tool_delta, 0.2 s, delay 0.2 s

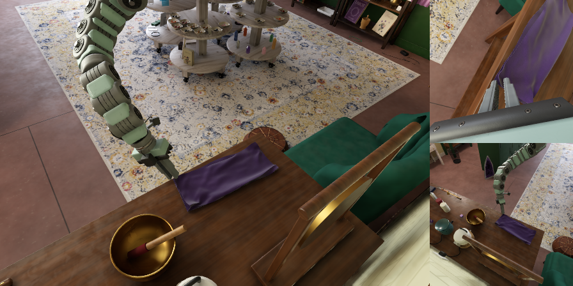R -106 737 529, 46 88 -7, 87 -47 -13, 14. Base. Camera 775, 4 74 68, 100 -5 0

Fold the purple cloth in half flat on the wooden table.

R501499519500500500500
